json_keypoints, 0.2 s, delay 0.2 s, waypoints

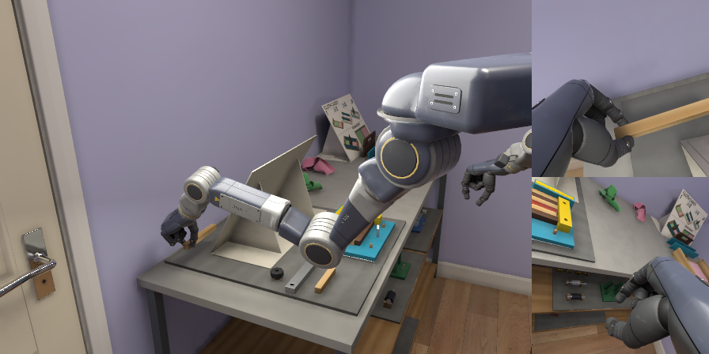R 376 -255 144, 18 2 -98, 97 14 18, 11, tips 15 29 124, 15 66 126, 6 44 74, -10 40 66, -21 40 59. L 589 504 78, 20 -24 -95, -64 -77 7, 3, tips 16 -35 124, 18 -60 126, 7 -45 62, -10 -43 55, -22 -42 50. Base. Camera -435 667 596, 88 -34 -32, -37 -93 -4
{"right": {"points": [354.7, -258.1, 261.6, 360.8, -257.4, 140.8, 391.0, -253.1, 146.3], "thumb": [14.7, 28.6, 124.0], "index": [14.9, 65.5, 125.6], "middle": [6.1, 43.8, 74.4], "ring": [-9.8, 40.0, 65.7], "little": [-21.4, 39.6, 59.1]}, "left": {"points": [565.1, 532.9, 192.1, 581.5, 494.8, 78.9, 595.9, 512.2, 77.5], "thumb": [15.8, -34.7, 123.9], "index": [17.5, -59.9, 126.1], "middle": [6.9, -44.8, 62.4], "ring": [-10.0, -43.1, 55.4], "little": [-21.8, -41.7, 50.4]}, "base": [0.0, 0.0, 0.000]}

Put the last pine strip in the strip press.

{"right": {"points": [354.8, -257.8, 261.6, 360.6, -257.1, 140.7, 391.4, -252.6, 146.3], "thumb": [14.6, 28.7, 124.0], "index": [14.8, 66.2, 124.9], "middle": [6.0, 43.7, 74.5], "ring": [-9.8, 40.0, 65.8], "little": [-21.2, 39.6, 58.5]}, "left": {"points": [455.7, 557.6, 214.5, 476.3, 527.2, 99.8, 487.5, 543.8, 99.2], "thumb": [18.7, -63.7, 111.0], "index": [21.5, -29.6, 110.9], "middle": [6.9, -44.6, 63.1], "ring": [-10.2, -43.6, 55.1], "little": [-21.2, -41.2, 50.8]}}
